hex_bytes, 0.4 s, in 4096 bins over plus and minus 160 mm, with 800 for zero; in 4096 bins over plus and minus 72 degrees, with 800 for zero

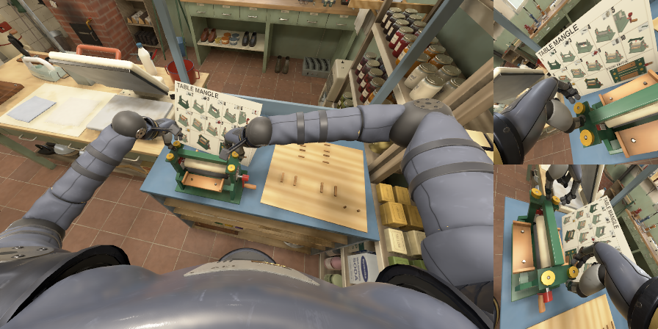R -40 525 367, 1 100 0, -63 1 78, 35, tips 15 22 124, 24 72 126, 6 71 125, -10 41 62, -22 40 56. L -267 523 416, 1 100 -1, -11 -1 -99, 35, tips 16 -22 124, 24 -72 125, 6 -72 126, -10 -41 63, -21 -40 57. Base. Camera 746, 0 85 52, 100 0 0

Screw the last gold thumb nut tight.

8008018128047FB649A218008008008008008008008008008007FF8128027FA80D80B80780F80E802637A217F28068008008008008008008008018038187FB7FF80E800800800
